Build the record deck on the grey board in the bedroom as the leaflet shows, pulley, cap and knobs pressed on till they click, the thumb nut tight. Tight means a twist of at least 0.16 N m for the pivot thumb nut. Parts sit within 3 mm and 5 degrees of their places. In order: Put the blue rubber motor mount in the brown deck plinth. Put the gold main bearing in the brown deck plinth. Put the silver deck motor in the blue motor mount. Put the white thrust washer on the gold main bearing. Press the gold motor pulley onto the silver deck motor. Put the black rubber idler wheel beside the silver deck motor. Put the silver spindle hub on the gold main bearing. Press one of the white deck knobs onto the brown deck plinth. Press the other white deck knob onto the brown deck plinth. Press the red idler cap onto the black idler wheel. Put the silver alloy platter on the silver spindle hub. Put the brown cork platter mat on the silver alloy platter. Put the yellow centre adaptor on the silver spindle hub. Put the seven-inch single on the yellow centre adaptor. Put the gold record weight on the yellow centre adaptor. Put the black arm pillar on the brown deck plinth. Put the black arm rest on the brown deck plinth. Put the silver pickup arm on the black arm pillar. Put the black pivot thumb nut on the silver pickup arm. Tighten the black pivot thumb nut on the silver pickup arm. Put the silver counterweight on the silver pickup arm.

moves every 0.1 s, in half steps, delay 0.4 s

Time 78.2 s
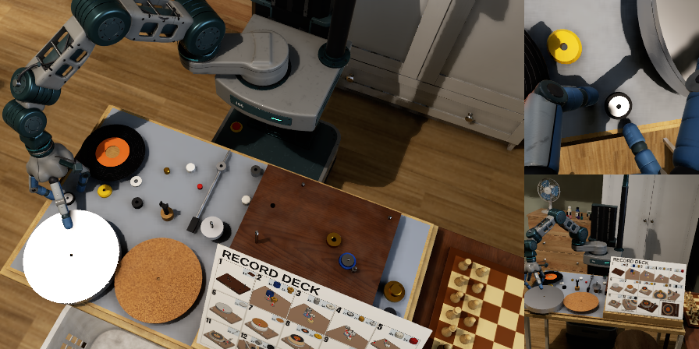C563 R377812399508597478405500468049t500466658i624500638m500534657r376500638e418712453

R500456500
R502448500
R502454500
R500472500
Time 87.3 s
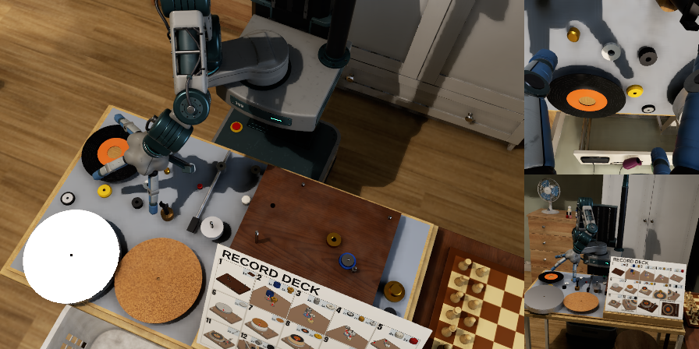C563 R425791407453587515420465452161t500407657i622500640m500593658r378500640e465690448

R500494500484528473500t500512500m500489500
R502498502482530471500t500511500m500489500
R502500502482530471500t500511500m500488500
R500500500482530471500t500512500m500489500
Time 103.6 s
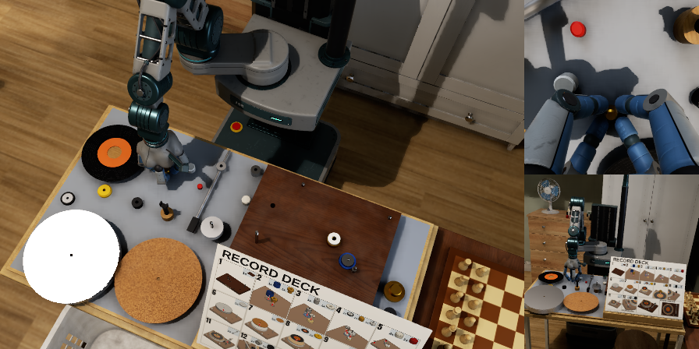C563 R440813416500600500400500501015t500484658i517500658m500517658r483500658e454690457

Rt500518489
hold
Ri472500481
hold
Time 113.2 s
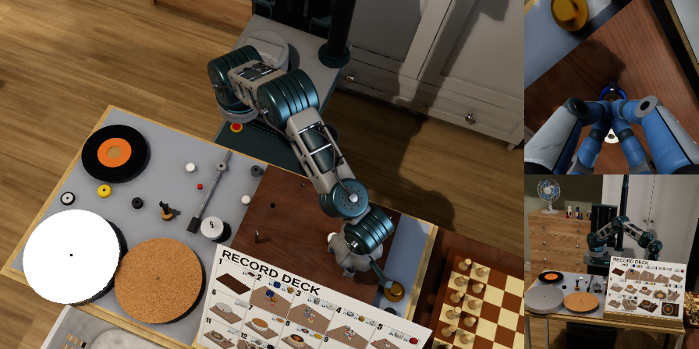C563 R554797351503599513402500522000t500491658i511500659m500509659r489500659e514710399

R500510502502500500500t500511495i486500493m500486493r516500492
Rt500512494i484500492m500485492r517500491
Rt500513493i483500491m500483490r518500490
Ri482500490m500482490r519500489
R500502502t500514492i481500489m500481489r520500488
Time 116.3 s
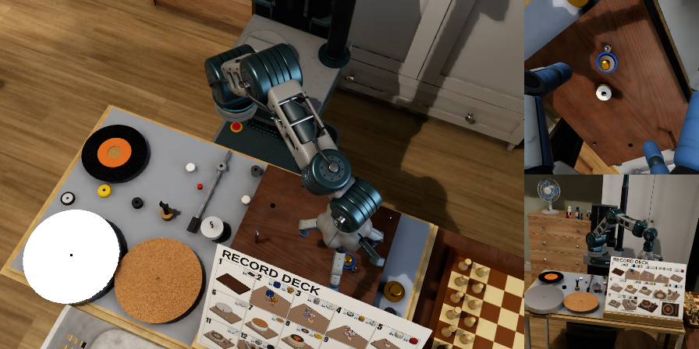C563 R545778356503599512401501516129t500426658i624500638m500575658r376500638e504700409

R402508545498476500500t500512500m500488500
R406510544498476500500t500512492m500488500
R404512544498476500500t500512481m500488492
R398512543498478500500t500512474m500487482
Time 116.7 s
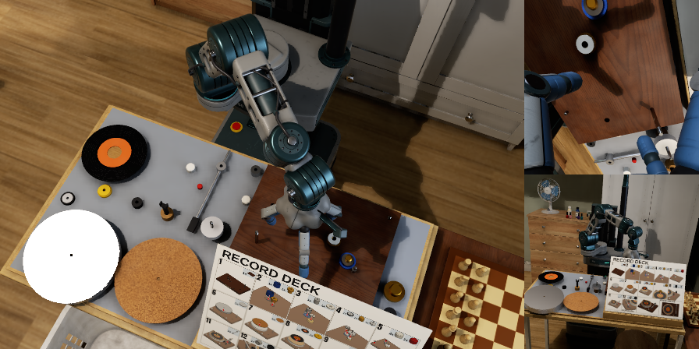C563 R524779366502599511400502497103t500441658i624500638m500562658r376500638e489695422

R391510540500478500500t500507482m500488475
R387506535500476500500t500504489m500490476
R386506531498476500500t500502495m500496488
R387508527498476500500t500501499m500500499
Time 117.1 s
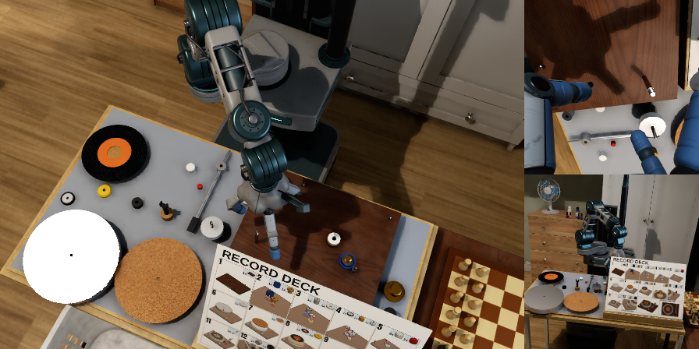C563 R501782377501600508403503477070t500458650i624500638m500547657r376500638e477691435

R389510525498476502500t500505496i497500503m500495499r503500503
R392510520498478502500t500501499i500500501m500498498r499500500
R394510516498478500500t500504497i496500504m500493494r504500503
R393510512498478500500t500498500i501500499m500501496r498500498e464512511
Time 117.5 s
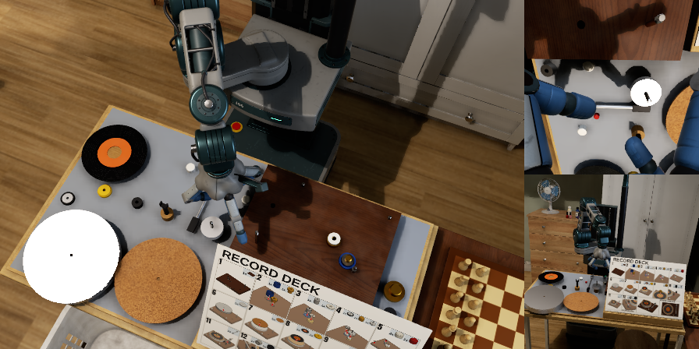C563 R477783385500600507408503460049t500466630i624500638m500534631r376500638e468689445

R393512512498478500500
R393512514498478500500
R393510514496476501500r499500499
R390506515496476501500i501500499
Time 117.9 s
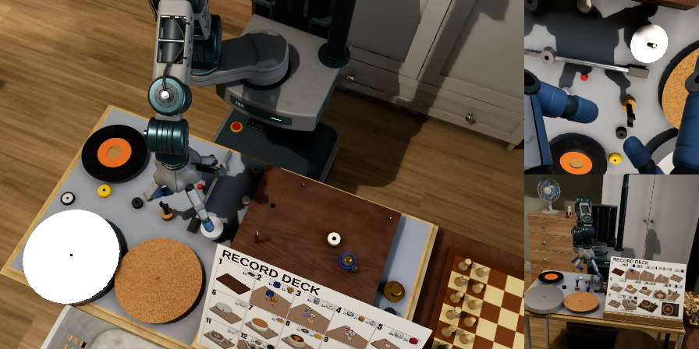C563 R454785390500600506417503445043t500469628i623500639m500531630r377500639e461689450

R387506513498478500500
R386508507498478500500
R390510503498478502500
R394510504498478502500
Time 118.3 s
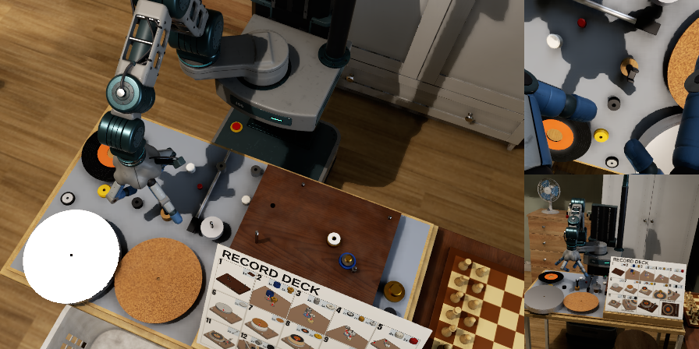C563 R431788392500600504427502431047t500467628i623500639m500533628r376500638e453692451

R396520502498476500500
R402534503496478499500e441546487
R417552503496484501500
R432562506498490502500
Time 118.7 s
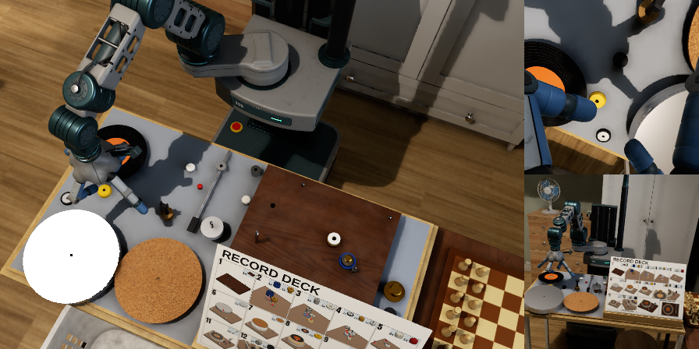C563 R409789394500600502438502421047t500467628i624500638m500533628r376500638e442696449

R453564501
R469560501
R484548501
R492536501
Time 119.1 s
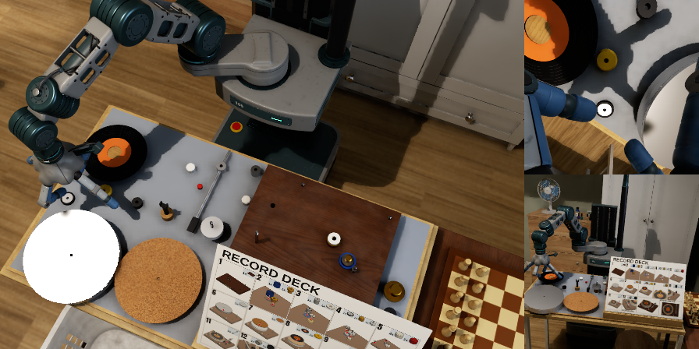C563 R388795395501600501452501412047t500467628i624500638m500533628r376500638e430706446

R498522500
R500510500
R500502500
hold
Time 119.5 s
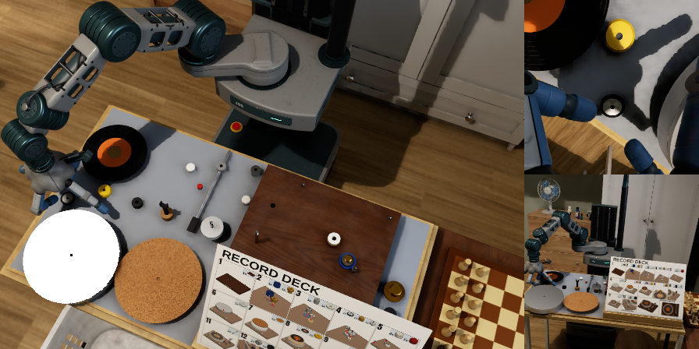C563 R378809396501600500455501411047t500467628i624500638m500533628r376500638e424713443

hold
R498514500
R496528499
R498534500
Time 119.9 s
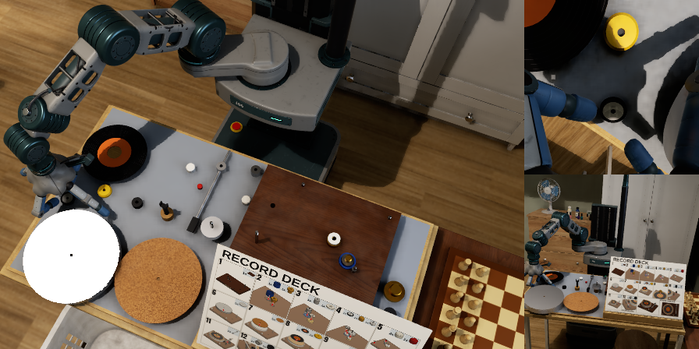C563 R378812396501600500455500411047t500467628i624500638m500533628r376500638e423714442

R500530500
R500526500
R500520500
R500512500i501500499
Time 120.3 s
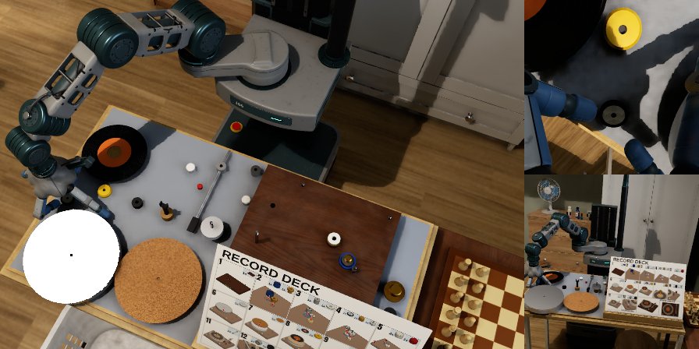C563 R377815396501600500455500411047t500467628i624500638m500533628r376500638e422716441

hold
hold
Rt500505499i498500502m500495500
hold
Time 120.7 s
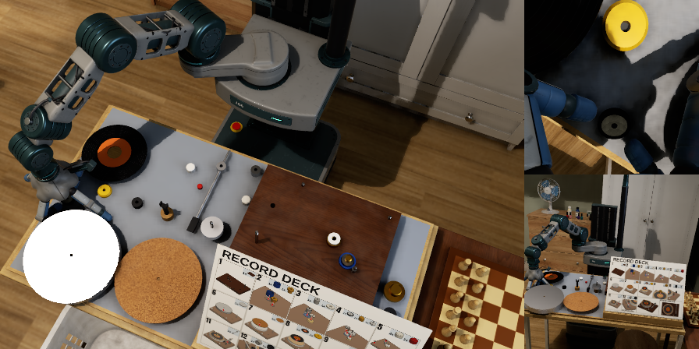C563 R377820396501600500455500411047t500467628i625500637m500533628r376500638e421718440

Rt500505499m500495500
Rt500505500m500495500
Rt500505500m500495500
Rt500505500m500495500
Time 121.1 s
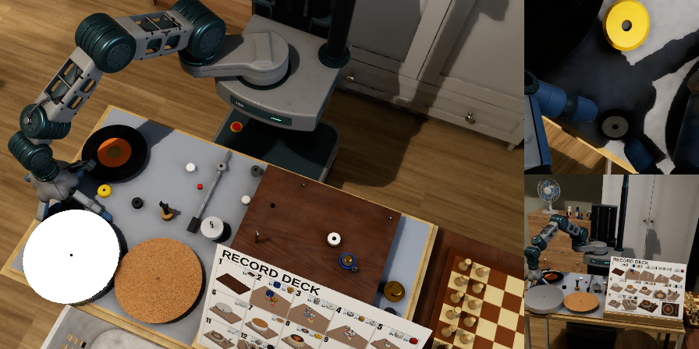C563 R377820397502600499455500411043t500469628i627500636m500531628r376500638e421719441

Rt500505500m500498500
Rt500505500m500501500
Rt500500499m500499499
Rt500500498i496500504m500496497r504500503
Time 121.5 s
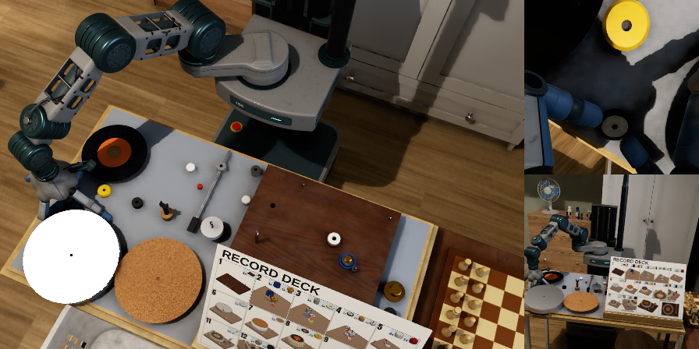C563 R377820396502600499455500411031t500475627i626500636m500525628r376500638e421719441

Rt500500498i493500507m500495497r507500506
hold
Ri493500507m500498499r507500505
Rt500502499i493500507m500497499r507500505
Rm500496498r507500505
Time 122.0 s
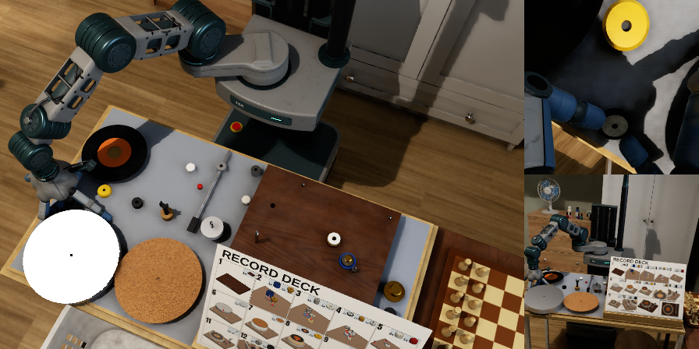C563 R377820396502600499455500411027t500478627i626500636m500524627r377500639e421719441

Rt500503498r507500505
Ri493500507r507500505
Rr507500504
Rr507500504
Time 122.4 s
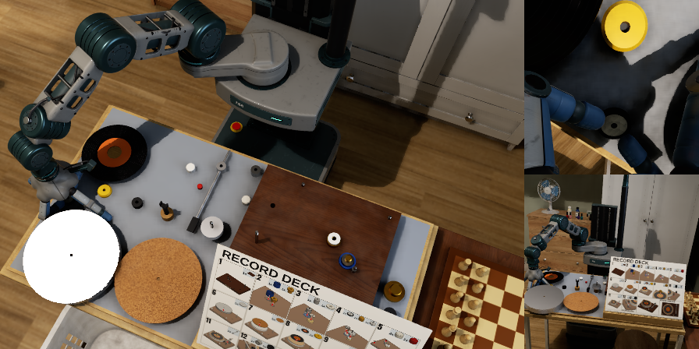C563 R377820396502600499455500411026t500478627i625500638m500523627r385500645e420719441

Rr508500504
R500504500
R500490500t500502499m500497498r505500503
R502476498r502500501
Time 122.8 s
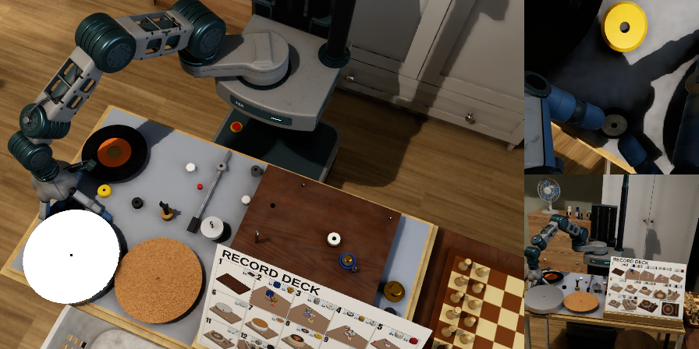C563 R377820396502600499455500411026t500478627i624500638m500523627r393500651e420719441

R502466500i492500506m500498498r498500499
R500462502t500501499i494500505r495500498
R499462504m500498499r494500497
R498462502i495500503r494500497
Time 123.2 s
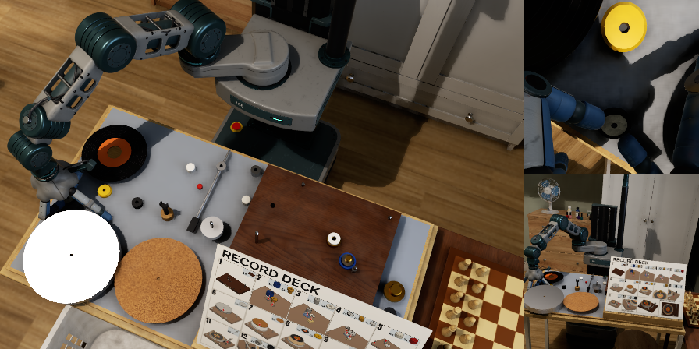C563 R377819396502600499455500411026t500478627i622500640m500523627r400500654e421718441

R500462500i499500500r495500497e506490511
R500462498i501500499r495500497
R500462498i499500501r496500497
R504462499i498500501r496500498
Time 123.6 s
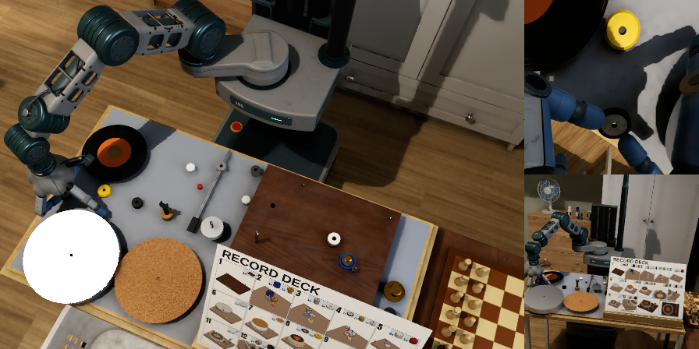C563 R377812397501600500455500411026t500478627i614500647m500523627r397500653e423714442

R506462499i498500501r497500498
R508462501
R510464502t500501500r498500499
R510464500i501500499r499500499
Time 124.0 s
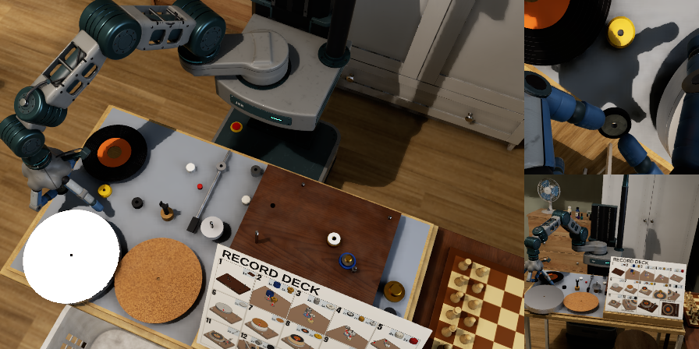C563 R377804396500600500455500411026t500478627i613500647m500523627r392500650e425711444

R512466500
R514468498r499500499
R516468499r500500499
R517464497
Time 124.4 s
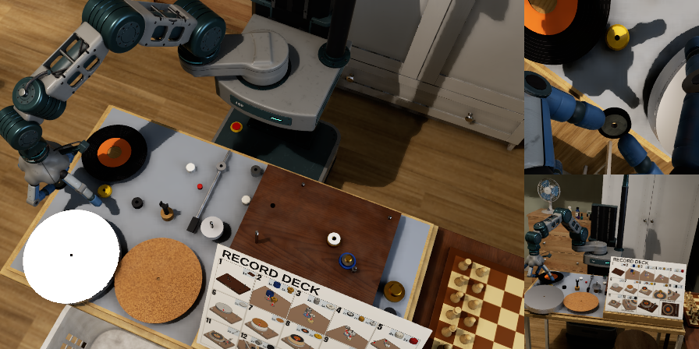C563 R379797396500600500455500411026t500478627i611500648m500523627r389500648e427708445

R515464494
R517468495500498500500
R517470497
R520472499
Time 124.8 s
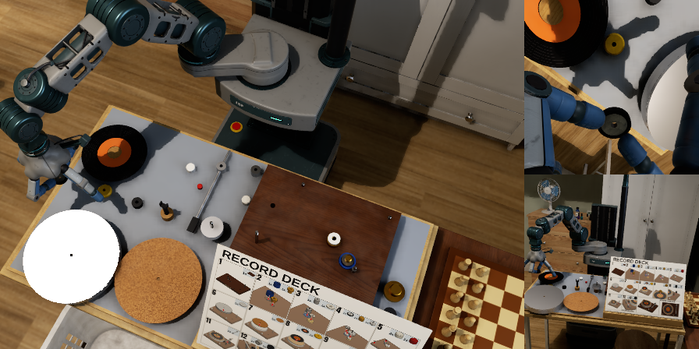C563 R382789396500600500455500411026t500478627i612500647m500523627r388500647e430704447

R522470499
R529470498
R543462497
R562458493
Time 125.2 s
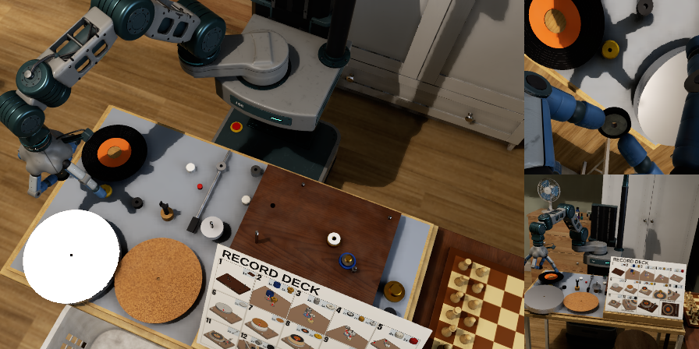C563 R385781395500600500455500411026t500478627i612500647m500523627r388500647e433701448

R578458494
R588464495e543478525
R594470494
R599478491
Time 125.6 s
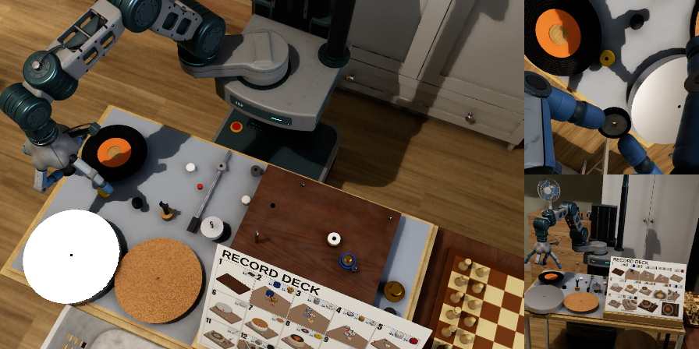C563 R392775395500600500455500411026t500478627i612500647m500523627r388500647e437697450

R601488489500500498500
R599496489
R599498489
R603498488
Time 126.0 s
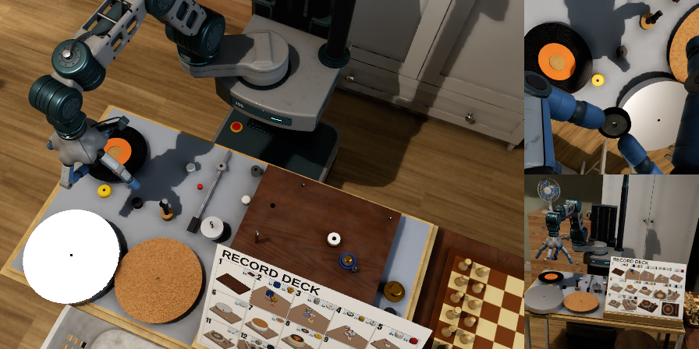C563 R410767394500600500455499411026t500478627i612500647m500523627r388500647e447692455

R599500489
R591500488
R589500486501500496500
R591498486
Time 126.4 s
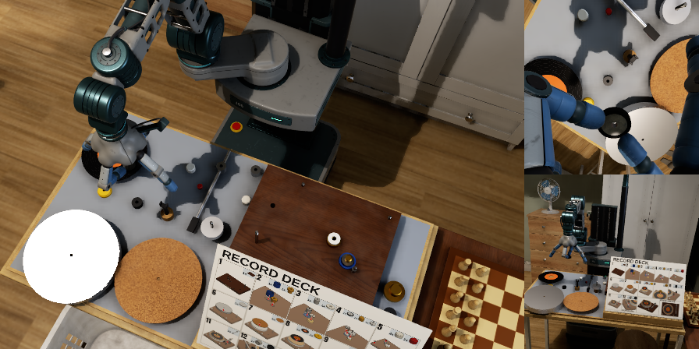C563 R428765392500600499455499411026t500478627i612500647m500523627r388500647e455688459

R594502484
R594504480
R593504476
R591500474
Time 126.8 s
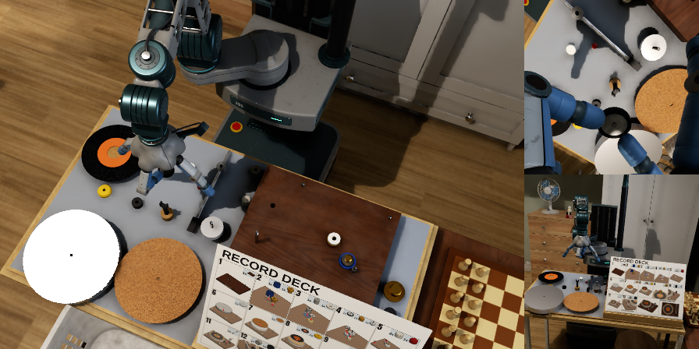C563 R451765389500600500455500411026t500478627i612500647m500523627r388500647e461687459

R594496470
R598496467
R597496464
R591498463e532512450
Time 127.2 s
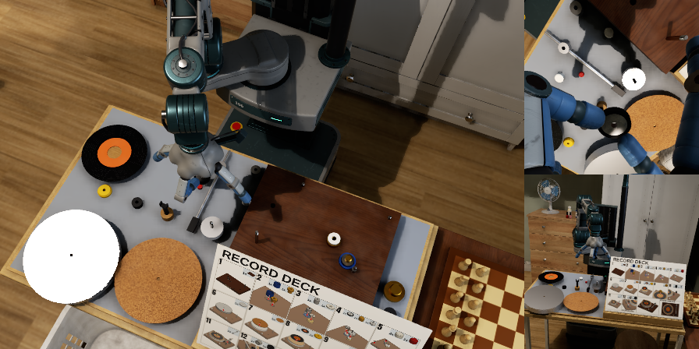C563 R471766384501600500455500411026t500478627i612500647m500523627r388500647e466686455

R589498459498500498500e532516450
R583498462
R555500474
hold
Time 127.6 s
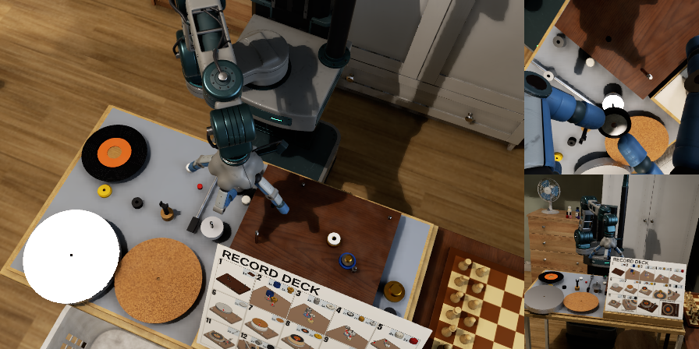C563 R492765378501600500455501411026t500478627i612500647m500523627r388500647e472687446

hold
hold
R537500482
R573502463
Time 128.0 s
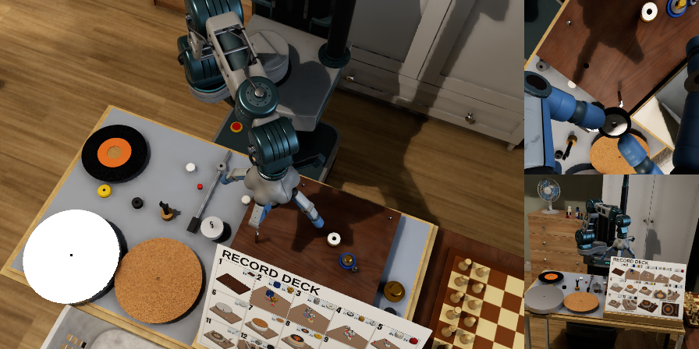C563 R508765370501600500455501411026t500478627i612500647m500523627r388500647e479690436

R592506454
R592506456
R588508455
R588514453t500502498r499500500
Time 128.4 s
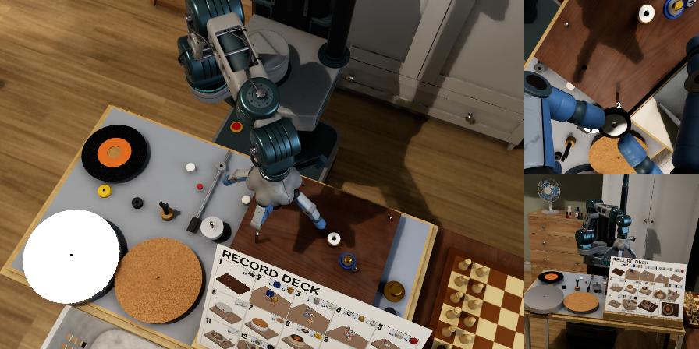C563 R510764369502600499455500411026t500478627i612500647m500523627r388500647e480690435

R586526457
R580536464496498497500
R570550466
R560562467
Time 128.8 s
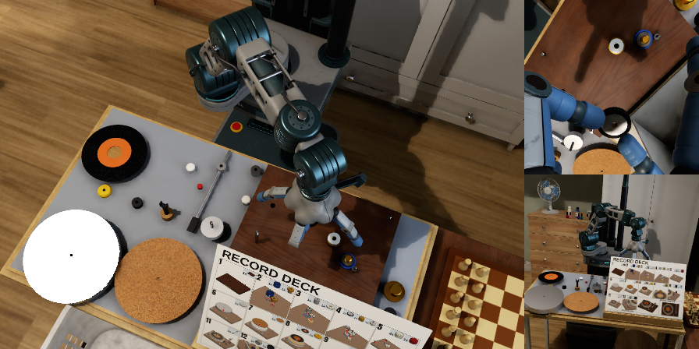C563 R530766359502600500455501411026t500478627i612500647m500523627r388500647e493695422

R547576471e540542464
R536584479e531542470
R525582486e524538475
R516572490
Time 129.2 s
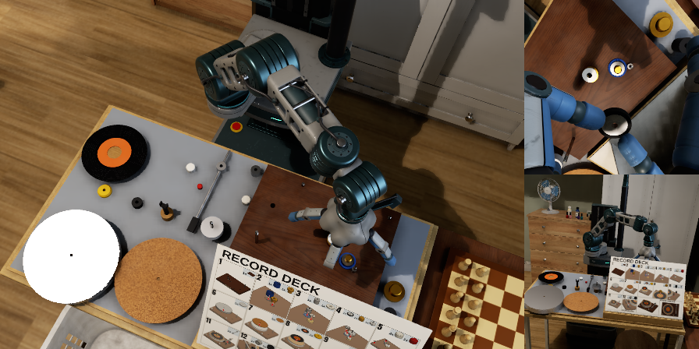C563 R547773351502600499456500410026t500478627i612500647m500523628r387500647e506701411

R509558495
R504546499
R502530500
R502516502
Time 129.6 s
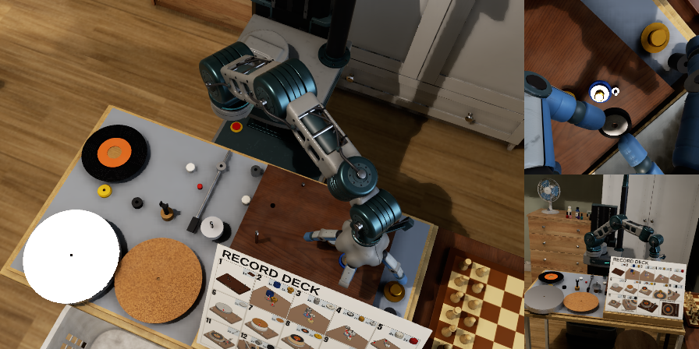C563 R555790346502600499455500411026t500478627i612500647m500523628r387500647e513710404

R500506502
hold
hold
hold
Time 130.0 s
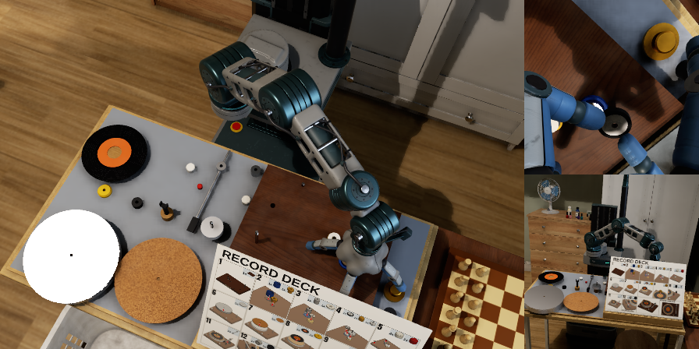C563 R557800345502600499455500410026t500478627i612500647m500523628r387500647e515714402

hold
R498500500
R498502502
R498506502t500501500r501500501
R500510500
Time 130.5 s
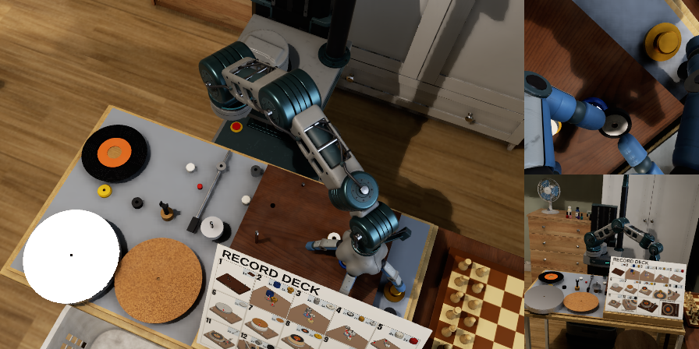C563 R557801345503600499455500410026t500478627i612500647m500523628r387500647e515714402

R500512500
R500512500
R500500500
R500494500
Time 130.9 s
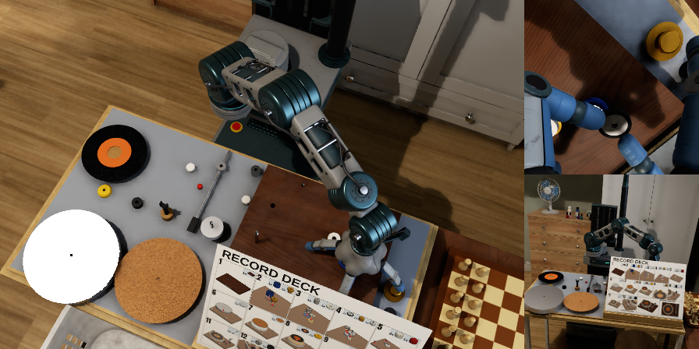C563 R556802345503600499455500410026t500478627i612500647m500523628r387500647e515714402

hold
hold
hold
hold
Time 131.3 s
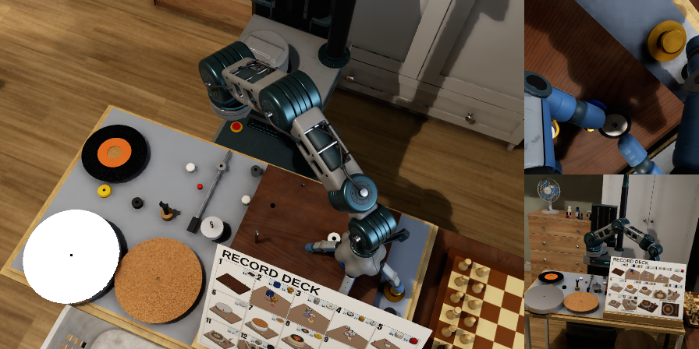C563 R557803345503600499455500410026t500478627i612500647m500523628r388500648e515715402

hold
R500498500
R500496502
R500498500
R498504500
R498508498
R498508498
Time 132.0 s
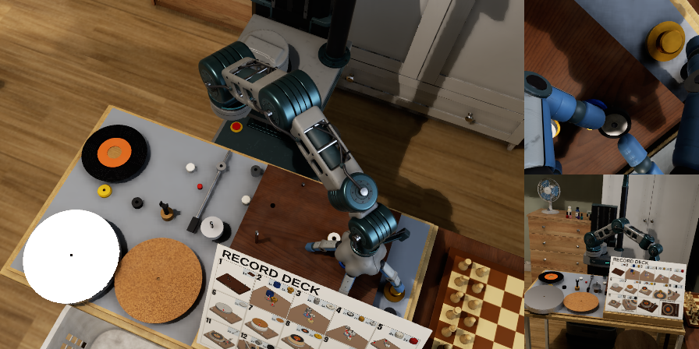C563 R556803345503600499455500410026t500478627i612500647m500523628r388500648e515714402

R498508498
R498510500
R500498500
R500494500
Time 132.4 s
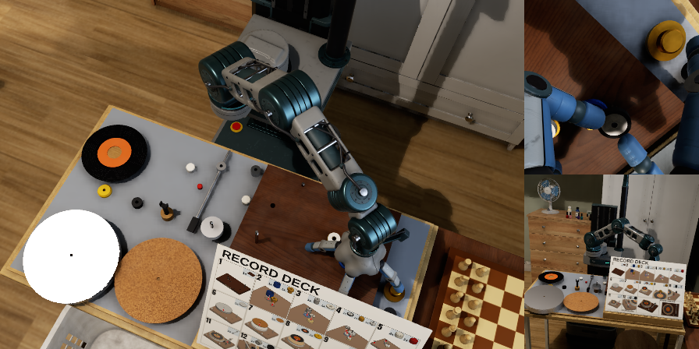C563 R556803345503600499456500410026t500478627i612500647m500523628r388500648e515714402

hold
hold
hold
hold
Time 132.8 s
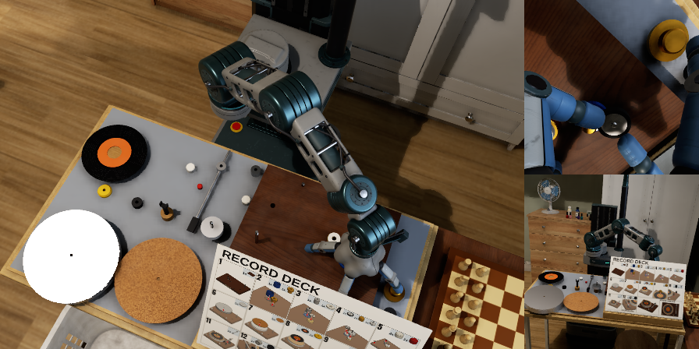C563 R556804345503600499456500410026t500478628i612500647m500522627r388500648e515715402

R498500500
R498504500
R500508500
R500510500
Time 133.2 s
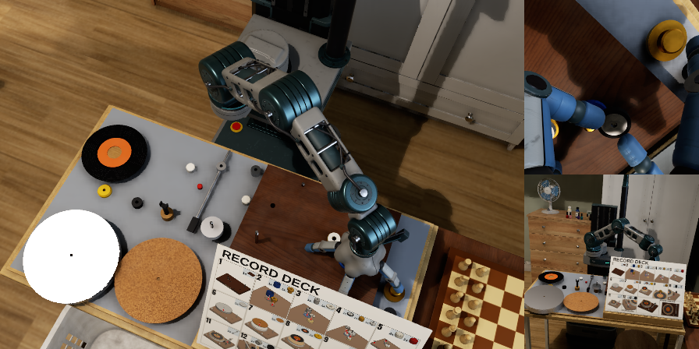C563 R556804345503600499455500410026t500478628i612500647m500522627r388500648e515715402

R500510502
hold
hold
hold
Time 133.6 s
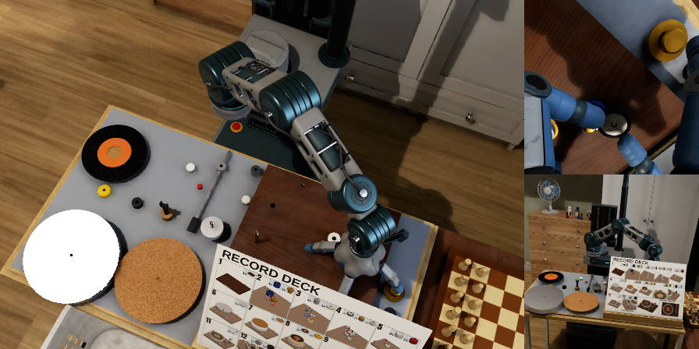C563 R556805345503600498456500410026t500478628i612500647m500522627r388500648e515715402

Rm500499500
Rt500501500
Rt500499500m500501500
R498502500500502500500t500496500m500504499
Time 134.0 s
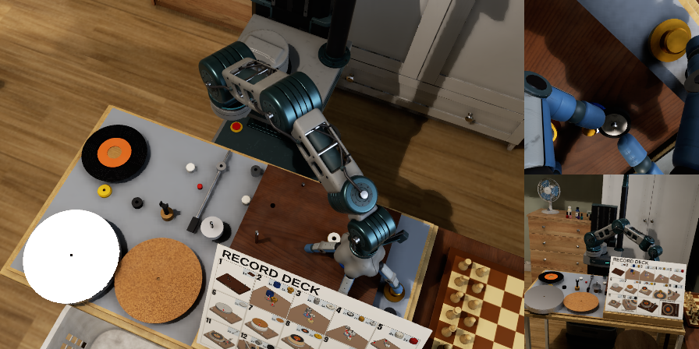C563 R556806345502600499455500410026t500478628i612500647m500522627r387500647e516715401

Rt500494500i501500500m500506500r499500499
Rt500492501i506500496m500508500r494500496
Ri508500494r491500493
Rt500496500i509500493
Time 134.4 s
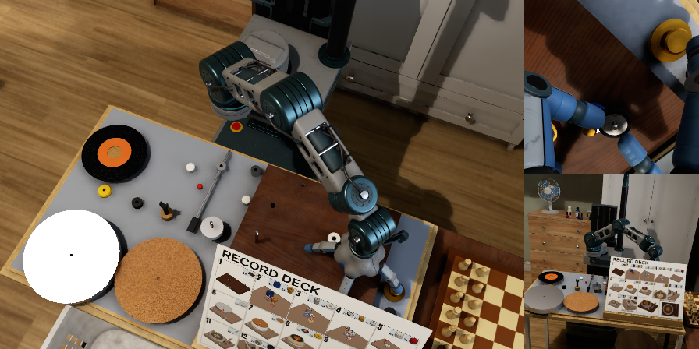C563 R556806346502600499456500410026t500478628i612500647m500523628r387500647e516715401

Ri507500494r493500494
Ri505500496
R500494500
R502476500r499500499
